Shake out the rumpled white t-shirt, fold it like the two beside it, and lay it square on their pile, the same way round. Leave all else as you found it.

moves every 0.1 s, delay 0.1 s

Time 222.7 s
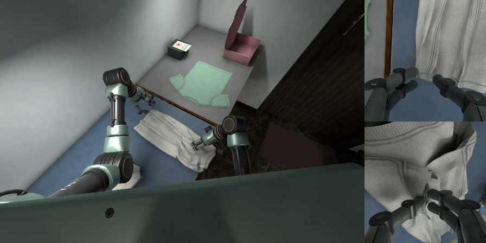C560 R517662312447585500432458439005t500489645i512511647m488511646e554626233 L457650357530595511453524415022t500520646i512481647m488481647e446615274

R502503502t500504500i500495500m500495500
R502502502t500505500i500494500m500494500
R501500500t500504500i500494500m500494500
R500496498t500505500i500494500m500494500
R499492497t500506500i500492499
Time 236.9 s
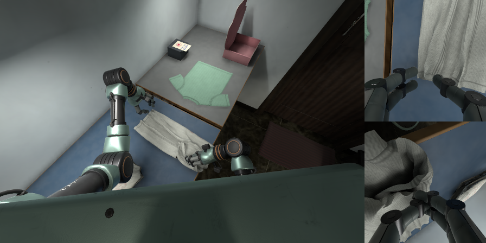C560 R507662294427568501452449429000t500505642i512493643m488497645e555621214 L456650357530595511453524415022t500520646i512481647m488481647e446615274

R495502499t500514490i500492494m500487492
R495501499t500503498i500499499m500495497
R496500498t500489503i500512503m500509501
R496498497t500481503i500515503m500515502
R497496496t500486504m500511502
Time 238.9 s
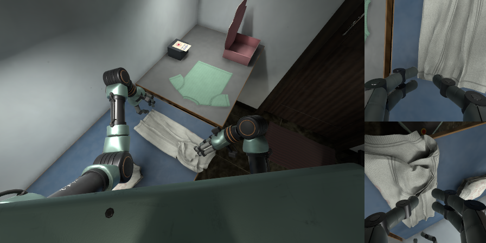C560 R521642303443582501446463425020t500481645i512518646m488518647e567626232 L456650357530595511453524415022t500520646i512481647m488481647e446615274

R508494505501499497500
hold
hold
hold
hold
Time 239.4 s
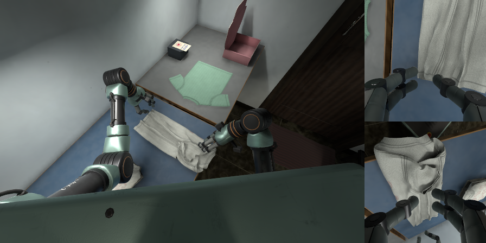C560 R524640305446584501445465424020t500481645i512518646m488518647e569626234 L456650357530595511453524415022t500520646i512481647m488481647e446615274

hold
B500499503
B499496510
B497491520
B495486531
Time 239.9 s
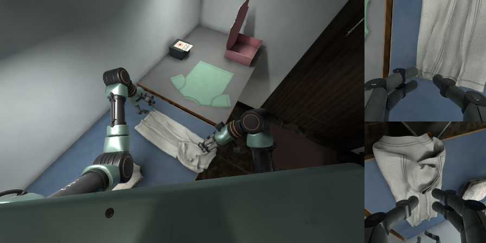C560 R524640305446584501445465424020t500481645i512518646m488518647e570626234 L457650357530595510453524415022t500520646i512481647m488481647e447615274

B494482542
B493478551
B492474559
B491471567
L501499499 B491468573
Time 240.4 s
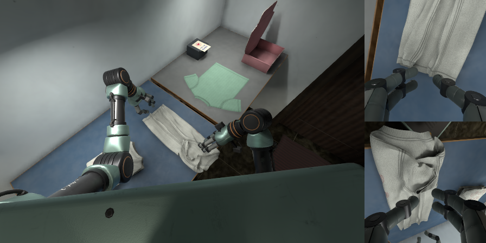C560 R524640305446584501445465424020t500481645i512518646m488518647e568626233 L457650357530595511453524415022t500520646i512481647m488481647e446615276

B491466577
B491464582
B490464584
B490464583
B490463584
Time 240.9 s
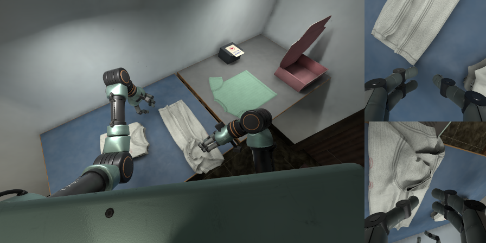C560 R524640305446584501445465424020t500481645i512518646m488518647e569626234 L457650357530595511453524415022t500520646i512481647m488481647e446615274

B490465581
B490466578
B491468574
B492470569
B492473563
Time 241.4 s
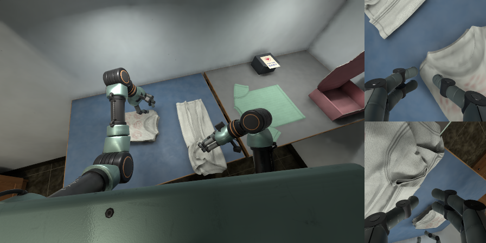C560 R524640305446584501445465424020t500481645i512518646m488518647e568626233 L457650357530595511453524415022t500520646i512481647m488481647e446615276

B493477554
B494481545
B495485534
B496489525
B498494514
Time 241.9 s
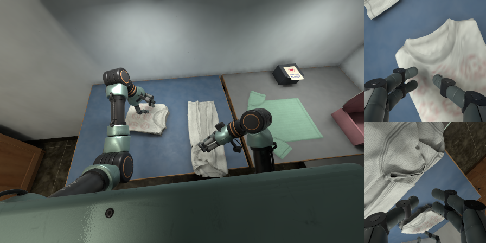C560 R523640305445584501445465424020t500481645i512518646m488518647e569626235 L456650357530595511453524415022t500520646i512481647m488481647e446615274

hold
hold
hold
hold
hold
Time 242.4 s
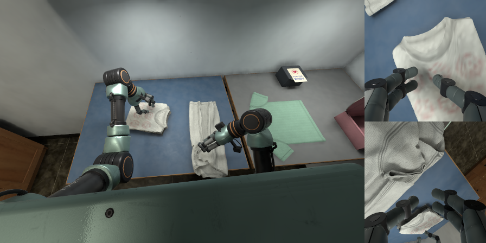C560 R524640305446584501445465424020t500481645i512518646m488518647e569626234 L457650357530595511453524415022t500520646i512481647m488481647e446615274

R503501498497506500500t500503500i500497500m500497500
R505502498494512499500t500505500i500496500m500495500
R506503498493514499500i500496500
R505504498493515499500t500505500i500496500m500495500
R505504498493515500500t500505500i500496500m500495500
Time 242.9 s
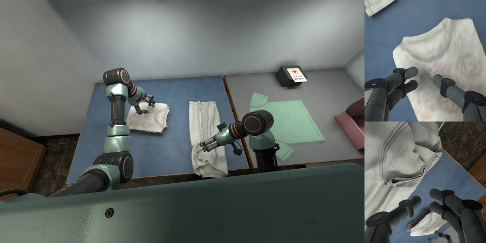C560 R526642305447585502434460437011t500486645i512514646m488514647e572625233 L457650357530595511453524415022t500520646i512481647m488481647e446615274

R505504498493515500500i500496500m500495500
R505505498493514499500t500505500i500496500m500495500
R505505498493514499500t500505500i500496500m500495500
R504505498492515499500i500495500m500495500
R504505498492515499500i500495500m500497500
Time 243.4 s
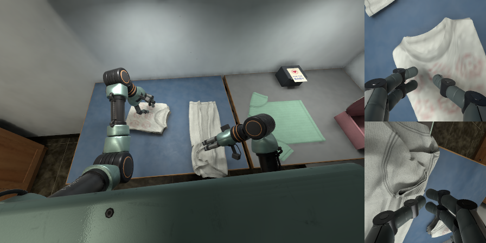C560 R528645304449586505420454462000t500493645i512508646m488506647e576624230 L457650357530595511453524415022t500520646i512481647m488481647e446615274

R504505499493515499500t500503499i500498499m500497499
R504506499493515499500t500511495i500493497m500491496
R503506499493515500500t500519489i500487493m500485492
R503506499493514500500t500520488i500485492m500483491
R503506498493514499500t500513493i500491495m500489494
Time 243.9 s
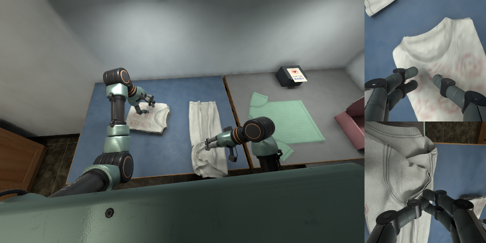C560 R530648304451587507413452494000t500499643i512503645m488502646e578623227 L457650357530595511453524415022t500520646i512481647m488481647e446615274

R502506498493515499500t500505498i500497499m500495498
R502506499493515499500t500498501i500502501m500501500
R502506499492515499500
R502506499492515499500
R502506499493514499500
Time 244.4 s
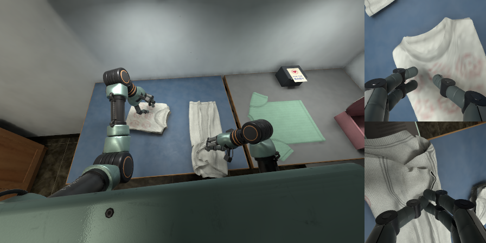C560 R532652304455589508414454524000t500496644i512505646m488504646e575623226 L457650357530595511453524415022t500520646i512481647m488481647e446615274

R502506499493514499500
R501506499493514500500
R501506499493515500500
R501506500493515499500
R501507500493515499500
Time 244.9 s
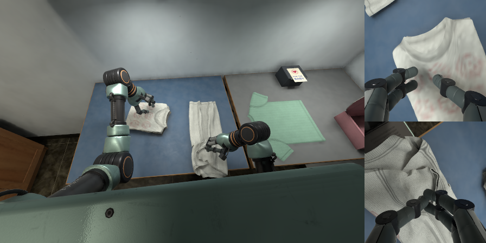C560 R532655304458590507423460551000t500496644i512505646m488504646e572623224 L457650357530595511453524415022t500520646i512481647m488481647e446615274

R501507500493515499500
R501507499493515499500
R501506500493515499500
R501506500493514499500i500499500
R501506500492514499500
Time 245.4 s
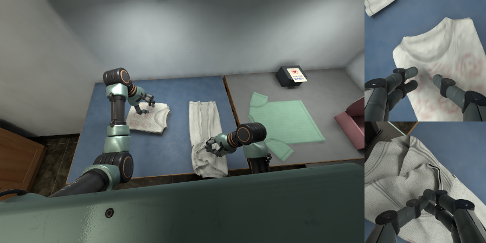C560 R533659305461592507438468572000t500496644i512505646m488504646e569624224 L457650357530595511453524415022t500520646i512481647m488481647e446615274

R500506499492514499500
R500506500493514500500
R499504503496510500500
R498502505
R496500507501501501500t500509495i500493497m500492497
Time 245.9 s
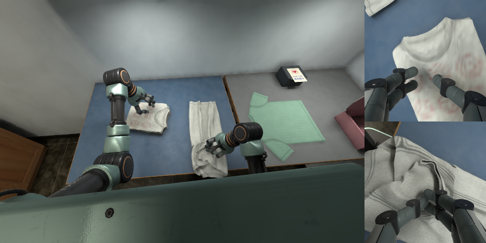C560 R533662306463593505455478586000t500496644i512505646m488504646e566625226 L457650357530595511453524415022t500520646i512481647m488481647e446615274

R496499508501501501500t500518489i500486493m500485492
R496499508t500522486i500483491m500481490
R496499508500501501500t500520487i500484491
R496498509t500519488
R496496509501502501500t500519488
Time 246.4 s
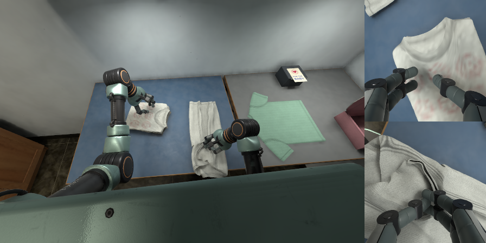C560 R531662310461592506457476587000t500500643i512502645m488501645e564626230 L457650357530595511453524415022t500520646i512481647m488481647e446615274

R496494509501502501500
R496494508
R496496509500501501500
R495498510501502502500
R496500510
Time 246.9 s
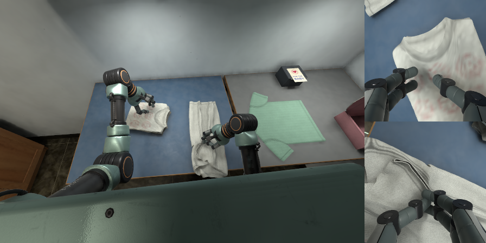C560 R529660316459591508460475588000t500500642i512502645m488501645e562626235 L457650357530595511453524415022t500520646i512481647m488481647e446615274

R496500509500502501500
R496501508500502501500
R496503506
R497505506501501501500
R498507505
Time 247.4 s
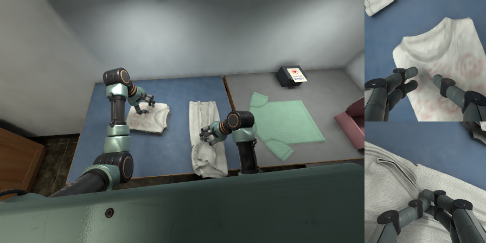C560 R527662320458590509462474589000t500500642i512502645m488501645e560627238 L457650357530595511453524415022t500520646i512481647m488481647e446615274

R499508504
R499508503500501501500
R499506502
R500504500
hold
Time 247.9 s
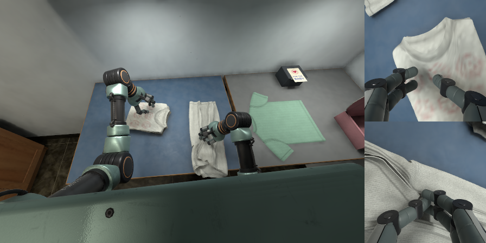C560 R526665322457590510464473589000t500500642i512502645m488501645e560627238 L457650357530595511453524415022t500520646i512481647m488481647e446615274

R500500499
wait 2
R500494500500501500500
R499488501499503500500
R499482503497505500500
R498479506497506500500t500518488
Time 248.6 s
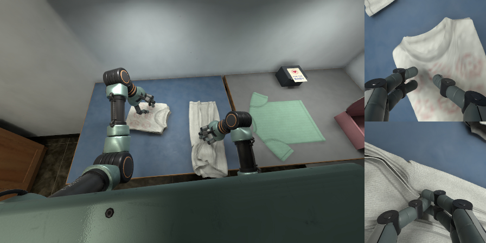C560 R526663322457590510466474591000t500500642i512502645m488501645e559627240 L457650357530595511453524415022t500520646i512481647m488481647e446615274

R497478511496506500500t500510493i500493495m500491494
R496479514496507500500t500493500i500506500m500506500
R495480519496508500500t500481503i500515502m500515502
R494482522495508500500t500481503i500515502m500516502
R493484524495508500500
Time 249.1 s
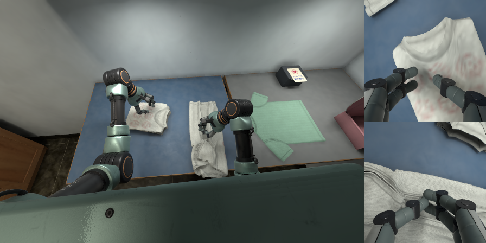C560 R524652330458591509478481596005t500489644i512511646m488510646e555627252 L457650357530595511453524415022t500520646i512481647m488481647e446615274

R494487523496507500500
R494489523497507500500
R495492520497506500500
R495494516497505500500
R497496512498504500500
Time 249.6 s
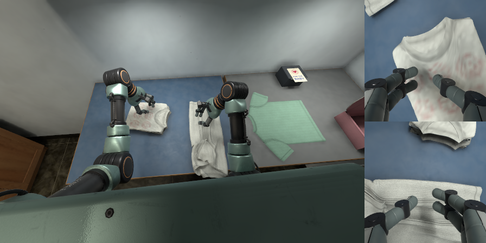C560 R521647341459591507489487599022t500480645i512519646m488519647e552625263 L457650356530595511453524415022t500520646i512481647m488481647e446615274

R498497507499503500500
hold
hold
hold
hold
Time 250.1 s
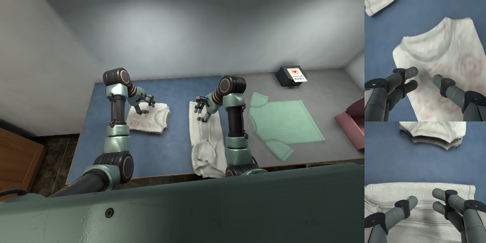C560 R520646344460591507493490599022t500480645i512519646m488519647e551624267 L457650356530595511453524415022t500520646i512481647m488481647e446615274

B500499500
B499492500
B497478499
B494462498
B492449497
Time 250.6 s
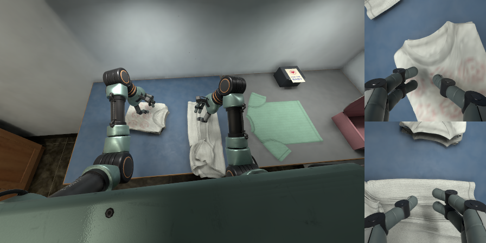C560 R521646344460592507493490599022t500480645i512519646m488519647e552624267 L458650356530595511453525415022t500520646i512481647m488481647e447615273

B492443496
B492441496
B492445497
B493452497
B495466498
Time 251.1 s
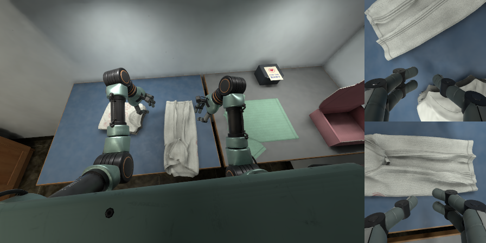C560 R520647344459591507493490599022t500479645i512519646m488519647e547624267 L456650356529595510453524415022t500520646i512481647m488481647e443615273

B497481499
hold
hold
hold
hold
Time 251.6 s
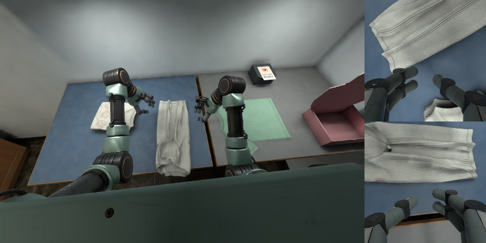C560 R520646344460591507493490599022t500479645i512519646m488519647e551624267 L456650356530595511453524415022t500520646i512481647m488481647e446615274

hold
hold
hold
hold
hold
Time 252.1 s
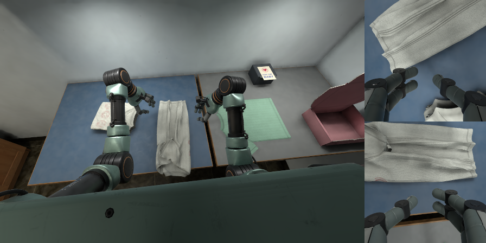C560 R520646344460591507493490599022t500479645i512519646m488519647e551624267 L457650356530595511453524415022t500520646i512481647m488481647e446615274

hold
R499499504500498499500 L502499502
R498499509501497499500 L504499505499499500500
R496500515501495498500 L505499509499498501500
R494501519501494498500 L506499511498498501500
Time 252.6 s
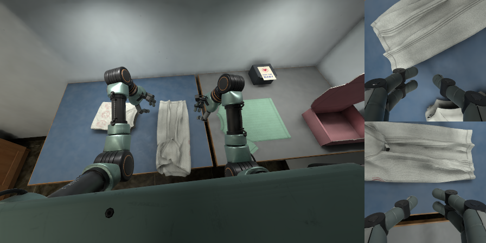C560 R519647348461592506489489599022t500479645i512519646m488519647e550623271 L458650359529595510454523414022t500520646i512481647m488481647e447614276

R493501522501493497500 L507499512498498501500
R493501523501492497500 L508500513498497501500
R491502525502491497500 L509502514498497501500
R490503526502491497500 L510503514498497501500
R489505527502491496500 L510504514498497501500
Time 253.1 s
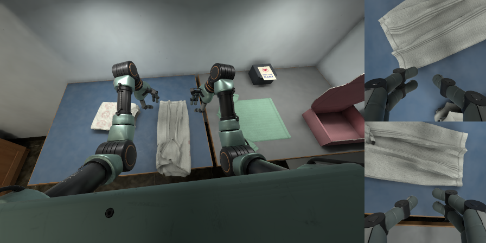C560 R515648360465594502474488596022t500479645i512519646m488519647e545616283 L462651366527596507457518411022t500520646i512481647m488481647e449608283

R488507527502490496500 L511505514498497501500
R486509525502491496500 L510507513498497501500
R485510522502491497500 L510508512498497501500
R485511518502491497500 L510509510498497501500
R485512515502492497500 L510509508499497501500
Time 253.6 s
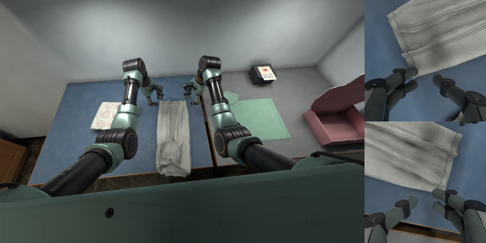C560 R508654373471596499457489590022t500479645i512519646m488519647e540606296 L467656373525597504462514409022t500520646i512481647m488481647e451601290

R486513511502493497500 L508510505499497500500
R487513508502493497500 L507509504499498500500
R489511505501494498500 L505507502499498501500
R491508502501496498500 L505505501
R495504500 L503503499
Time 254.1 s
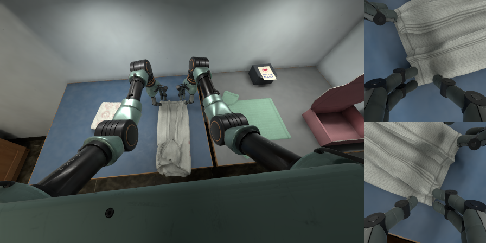C560 R502661377476597497447489584022t500479645i512519646m488519647e536599301 L471661375524597503465511407022t500520646i512481647m488481647e452597294

hold
hold
hold
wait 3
R501498498
hold
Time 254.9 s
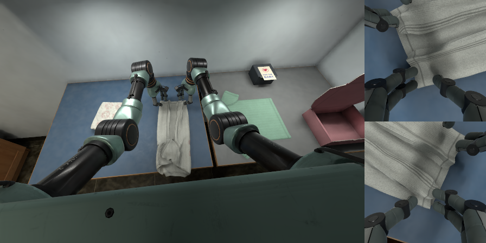C560 R501661377476597498447489584022t500479645i512519646m488519647e536599301 L471661375524597503465511407022t500520646i512481647m488481647e452597294

hold
L500499499
hold
R501500499 L500500499
R501503499 L500502498
R501505498 L499505497
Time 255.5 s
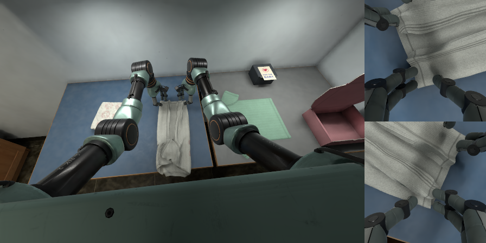C560 R502661377476597498447489584022t500479645i512519646m488519647e536599301 L471661375524597503465511407022t500520646i512481647m488481647e452596294

R500506497 L499507496
R500508497 L500507496
R500508497 L500507497
R501507498 L500507497
R501506498 L500506497
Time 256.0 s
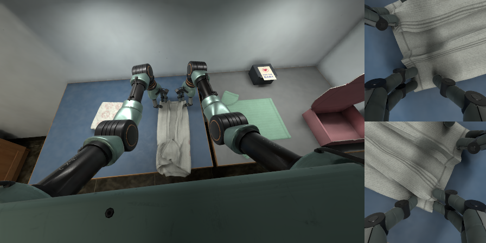C560 R502665377476597498447489584022t500479645i512519646m488519647e536600301 L471666374524597503465511407022t500520646i512481647m488481647e452597293

R501504498 L500504497
hold
hold
L500501498499500500500
Rt500500501
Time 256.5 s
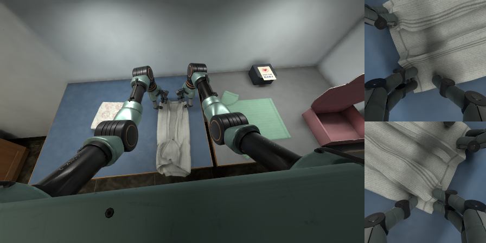C560 R502667377476597498447489584022t500480645i512519646m488519647e537600302 L471667374524597503465512407021t500519645i512481647m488481647e451597294

hold
Lt500502501
Rt500502499i500498499m500497499 Lt500498499i500503499m500502499
R500501498t500508497i500494498m500493498 L500501497t500493498i500507498m500506498
R501501497t500514495i500489497m500488496 Lt500486495i500512496m500512496
Rt500519492i500485495m500485494 L499500496t500479491i500516494m500517494
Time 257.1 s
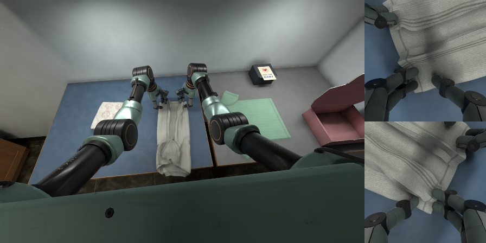C560 R502667377476597498447489584013t500485644i512516645m488515646e537600301 L471667374524597502465511407014t500515644i512485645m488484645e451597294

R501500497t500519491i500484494m500484494 Lt500480490i500516494m500517494
R501499496t500512494i500489496m500489496 L499499496t500488495i500510497m500511497
R502499496t500511495 Lt500492497i500505499m500510497
R501499497t500509496i500492497m500491497 L499500496t500494498i500502500m500508498
R501500498t500512494i500489496m500489496 Lt500494498
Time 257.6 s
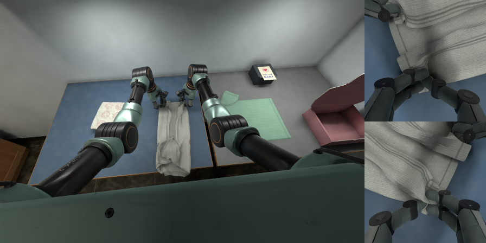C560 R503667375476597498447489584000t500494641i512508644m488508644e537601300 L470667373524597502465511407000t500504641i512497642m488491644e452599292

R501500497t500512494 L499500496t500496499i500502500m500507498
R502500497t500515492i500487494m500487494 Lt500490495i500507497m500512495
R502500496t500516491i500486494m500486494 L499501496m500512495
Lt500491496i500506498m500511496
Rt500516491 Lt500493497i500504499m500510497
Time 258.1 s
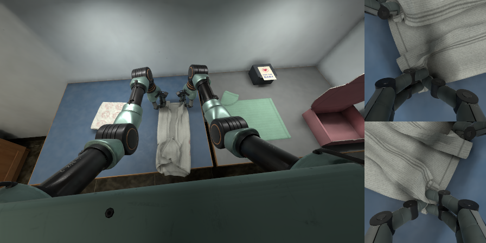C560 R503667375476597498447489584000t500494642i512508644m488507644e537603299 L470667372524597503465511407000t500503641i512497643m488491645e452600291

Rt500517491m500486494 Lt500494497
Ri500485493 Lt500487493i500510496m500515494
Rm500485493 L500501497t500484490i500512494m500518492
Lt500483490i500512494
Rt500517490 Lm500518492
R500498499 L500499498i500511494
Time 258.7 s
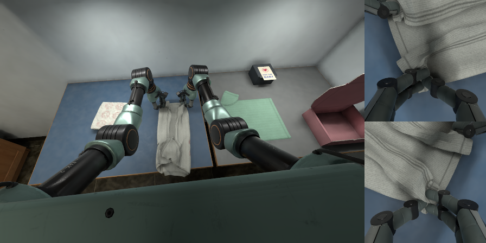C560 R503667375476597498447489584000t500494642i512508644m488507644e537603299 L470667372524597503465511407000t500503642i512499643m488492645e452600291

R500496499 L500497498t500483490
R500493498 L500493497
R500489497 L500490497
R501487496 L501487496m500519492
R501486496 L501486496i500512494
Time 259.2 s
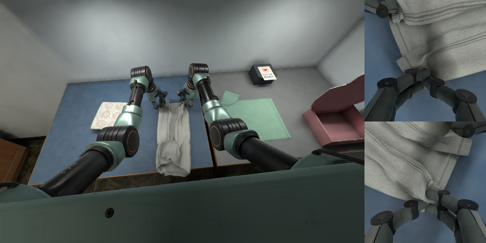C560 R503664374476597498447489584000t500494642i512508644m488506644e537604297 L470664371524597502465511407000t500503642i512499643m488492646e452601290

R501489496 L500489496m500519491
L500495497t500482489
L500498498
hold
hold
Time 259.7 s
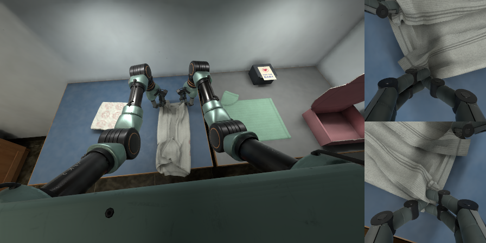C560 R504661373476597498447489584000t500494642i512508644m488506644e536604297 L470661370524597502465511407000t500503642i512499643m488492646e453602289

hold
R500496496501499502500 L500496497501500498500
R500493494501499504500 L500493495502500497500
R501490492502499505500 L499490492503501496500
R501488490502499506500 L500489490504502495500
R501488488503498507500 L500488488504502493500
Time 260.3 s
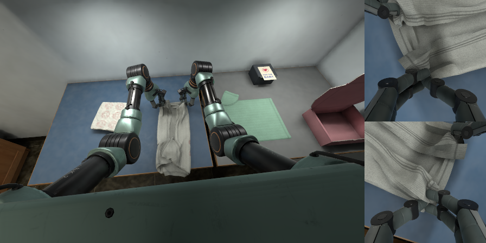C560 R504658371470595500447483583000t500495642i512508644m488506644e538608293 L470658368529595506465516408000t500503642i512499643m488492646e453606284

R501487486503498508500 L500488487504502492500
R501487484503498508500 L500487485504502492500
R501488483503498509500 L500488484505502492500
R502489482503498509500 L499488483505502492500
R502489482503498509500 L499490483505502492500
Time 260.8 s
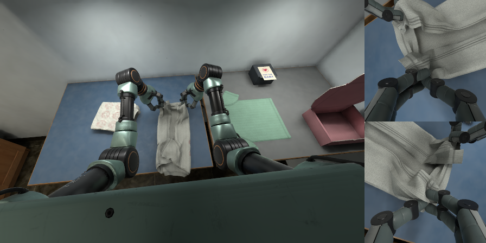C560 R504652363456590504447471580000t500495642i512508645m488506644e541615284 L470652361542590512465529411000t500503642i512499643m488492646e450614275

R501490482503498509500 L500490483505502492500
R501492483502498508500 L500492483504502493500
R501493485502498507500 L500493484503502493500
R501494486502498506500 L500494486503501494500
R500495488501499504500 L500495489
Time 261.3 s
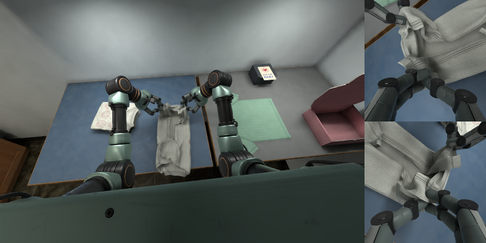C560 R504648355444583506449460576000t500495642i512508645m488506644e546620275 L470648353554583518467540415000t500503642i512499643m488492646e447619266

R500496490 L500496491
R500497494 L501497494
hold
hold
hold
hold
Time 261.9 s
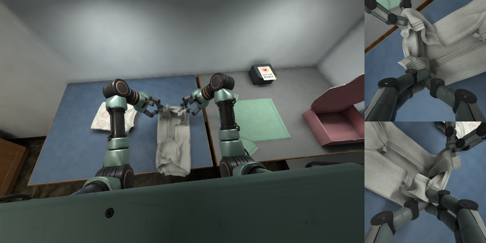C560 R504647353443582506450460576000t500495642i512508645m488506644e546621273 L471647351554582518467540415000t500503642i512499643m488492646e447620264

L500499499
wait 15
B497500500
B488501500
B473502500
B458503500
B446504500
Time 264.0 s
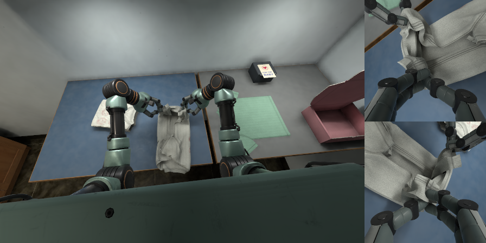C561 R504647351443582505450460577000t500495642i512508645m488506644e546621270 L471648349554582517467540415000t500503642i512499643m488492646e447620261

B441505500
B437506499
B441505499
B446504500
B457503500
